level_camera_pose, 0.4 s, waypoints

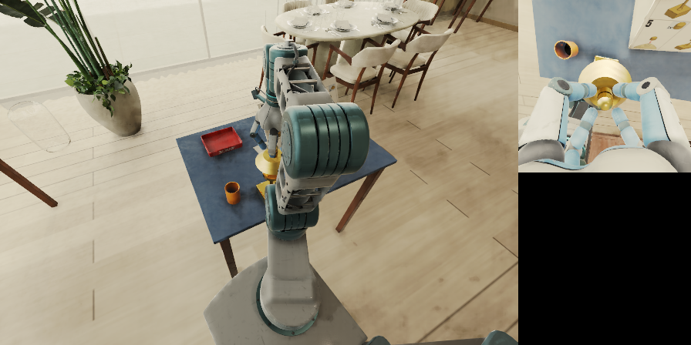R 46 475 507, 0 100 0, 99 0 -15, 42, tips 0 -31 157, 31 0 157, 0 30 157, -30 0 157. Base. Camera 744, 0 77 64, 100 0 0
R511619377500600500599500485042t500500500i500500500m500500500r500500500 B500500500

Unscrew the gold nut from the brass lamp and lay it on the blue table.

R512619377500600500599500485020t500508499i491500499m500490499r510500499
